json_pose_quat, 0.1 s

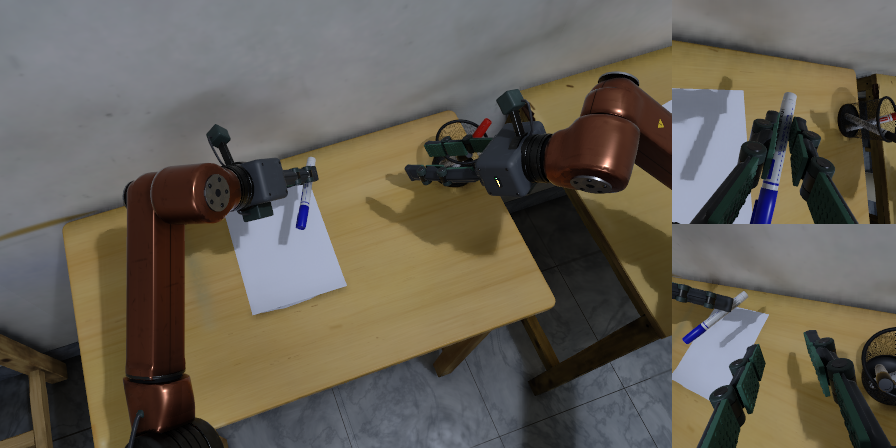R 744 -30 190, 59 48 -66, 56 -82 -9, 46. L 820 158 125, 34 -60 -72, -33 -80 51, 14. Camera 352 255 935, 41 -14 -90, -33 -94 -1
{"right": {"position": [0.744, -0.030, 0.190], "rotation": [0.162, -0.875, -0.251, -0.381], "gripper": 0.046}, "left": {"position": [0.820, 0.158, 0.125], "rotation": [0.301, 0.922, -0.106, 0.219], "gripper": 0.014}}

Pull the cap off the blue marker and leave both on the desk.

{"right": {"position": [0.734, -0.002, 0.190], "rotation": [0.180, -0.898, -0.144, -0.375]}, "left": {"position": [0.821, 0.114, 0.136], "rotation": [0.325, 0.923, -0.024, 0.204], "gripper": 0.000}}
